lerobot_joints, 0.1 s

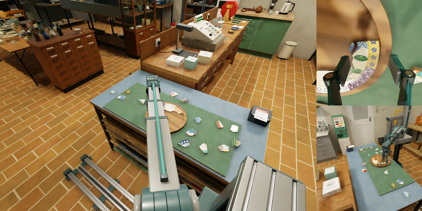R joints 49 90 101 102 0 -90 -153, 486 -500 872, 0 0 -100, 97 25 0, 67. Torso joints 605. Base. Camera 3 103 1601, 43 -60 -68, -81 -59 0
{"j1.pos": 48.9, "j2.pos": 90.4, "j3.pos": 100.6, "j4.pos": 102.4, "j5.pos": 0.2, "j6.pos": -90.2, "j7.pos": -153.4, "grip.pos": 70, "t1.pos": 605.0, "forward.pos": 0.0, "left.pos": 0.0, "turn_left.pos": 0.0}

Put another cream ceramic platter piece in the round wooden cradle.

{"j1.pos": 46.2, "j2.pos": 90.6, "j3.pos": 123.6, "j4.pos": 125.3, "j5.pos": 0.2, "j6.pos": -90.5, "j7.pos": -154.7, "grip.pos": 70, "t1.pos": 605.0, "forward.pos": 0.2, "left.pos": 0.1, "turn_left.pos": 0.0}
